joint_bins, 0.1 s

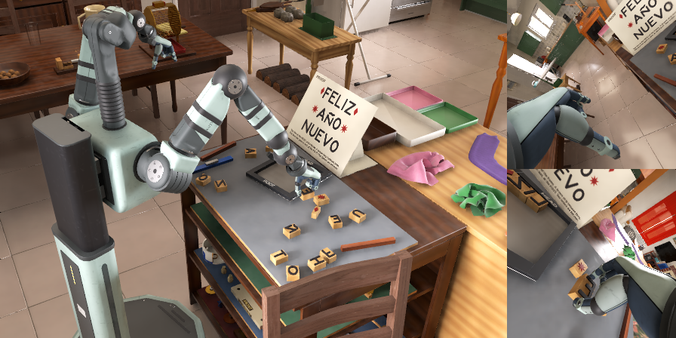R joints 147 9 -24 119 -9 9 -4, 487 -365 89, -1 0 -100, 96 -29 -1, 25, tips 12 13 104, 12 62 105, 5 38 53, -8 36 47. L joints 170 -12 -43 107 -44 -31 0, 468 312 331, 0 0 -100, -100 0 0, 60, tips 13 11 103, 13 -88 104, 5 -37 62, -8 -34 55. Torso joints 653. Base. Camera -630 -1229 1108, 59 58 -55, 70 -71 0

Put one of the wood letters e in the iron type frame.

120 122 138 113 131 120 134 29 128 128 128 128 128 128 128 128 128 128 128 128 128 128 128 128 128 128 128 191 128 128 128 128 128 128 128 128 128 128 128 128 128 128 128 128
